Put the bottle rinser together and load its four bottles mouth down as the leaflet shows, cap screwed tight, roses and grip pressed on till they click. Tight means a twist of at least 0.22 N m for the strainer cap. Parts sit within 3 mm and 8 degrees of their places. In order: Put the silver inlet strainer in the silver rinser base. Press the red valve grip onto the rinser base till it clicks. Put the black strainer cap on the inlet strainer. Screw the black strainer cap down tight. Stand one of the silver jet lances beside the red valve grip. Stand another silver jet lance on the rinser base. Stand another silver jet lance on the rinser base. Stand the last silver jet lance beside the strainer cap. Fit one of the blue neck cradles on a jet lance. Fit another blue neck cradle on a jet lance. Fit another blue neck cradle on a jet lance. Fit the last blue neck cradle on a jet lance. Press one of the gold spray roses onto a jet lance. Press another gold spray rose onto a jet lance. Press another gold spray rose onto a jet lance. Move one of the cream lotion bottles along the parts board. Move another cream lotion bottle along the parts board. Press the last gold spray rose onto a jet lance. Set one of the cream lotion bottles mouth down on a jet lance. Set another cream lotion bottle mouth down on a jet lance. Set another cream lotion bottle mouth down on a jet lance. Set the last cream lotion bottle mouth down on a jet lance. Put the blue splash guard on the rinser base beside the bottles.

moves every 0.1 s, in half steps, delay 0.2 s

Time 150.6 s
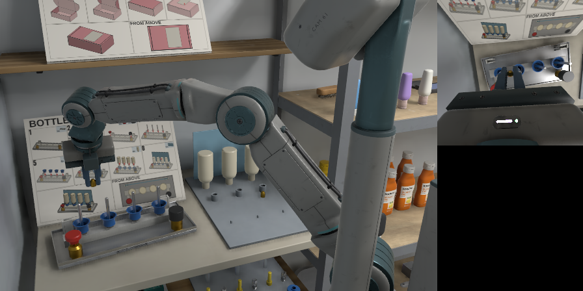C522 R417620476488594531593500536013e511561437

R483526484
R495518495
hold
hold
hold
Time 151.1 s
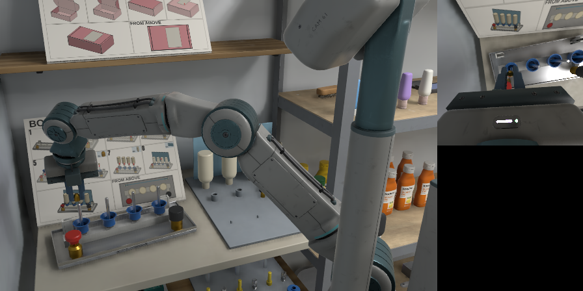C522 R410626470488594531593500536013e504566434

hold
R501502502
R501506502
R502510501
R502512501
R502510501
R501510502
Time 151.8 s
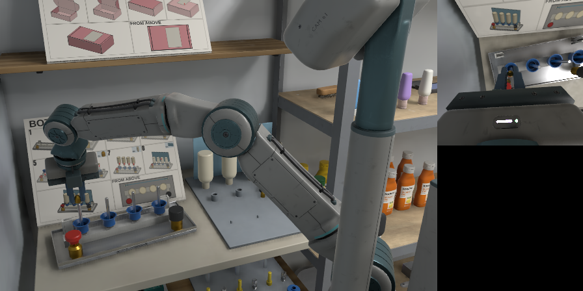C522 R411627470488594531593500536013e504566435

R501512502
R500512500
R500512500
R500510500
R502512499
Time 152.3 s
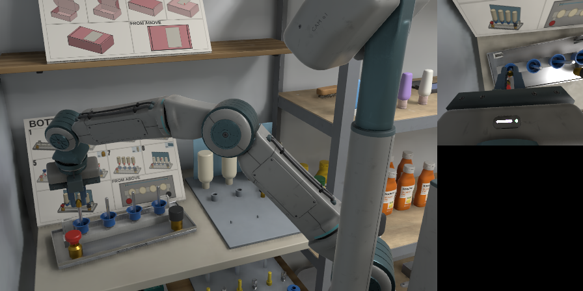C522 R411630471488594531593500536013e504566435

R500516500
hold
hold
R500508500499500498517
R500502500
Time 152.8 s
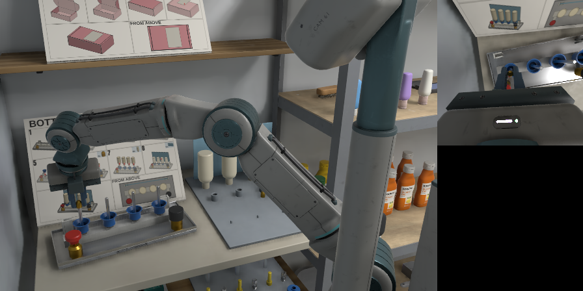C522 R411630471487594532593501536013e504566435

R500496500
R502492499
hold
hold
hold
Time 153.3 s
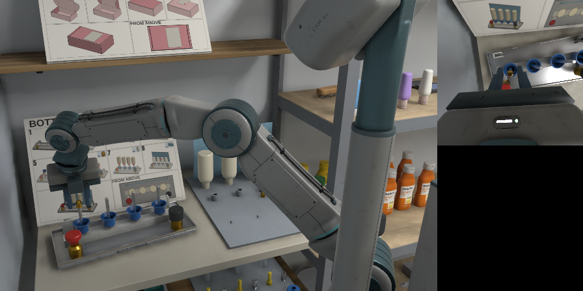C522 R411630471488594532593500536030e504566435

hold
R501478502
R504458501
R518456505
R534468511
R560474520498500499500
R581474529496500499500
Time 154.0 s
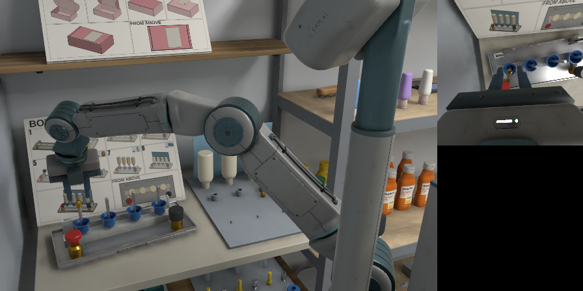C522 R412624471488594532593500536030e506565434

R596482539493500498500
R600494544493500498500
R599504549493500496500
R598508551493500496500
R598510553491500496500
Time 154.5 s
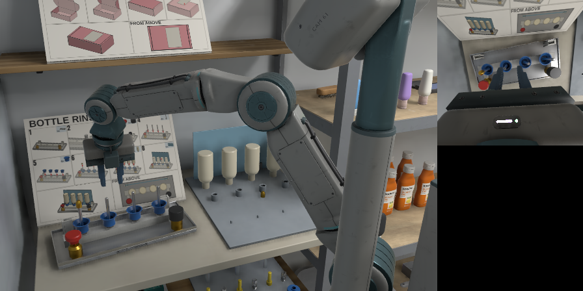C522 R433619480489595528593500536030e523553436

R598510553491500496500
R598510553493500496500
R596510554493500496500
R596510554493500496500
R598510553491502498500
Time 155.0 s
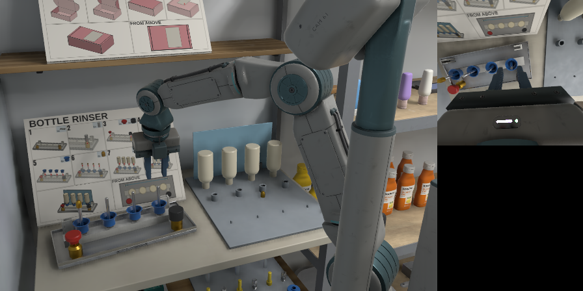C522 R459622494491597521593500537030e538546438

R598512551491502498500
R598512551493500496500
R597518549493500496500
R596526545493500496500
R597534541491500496500
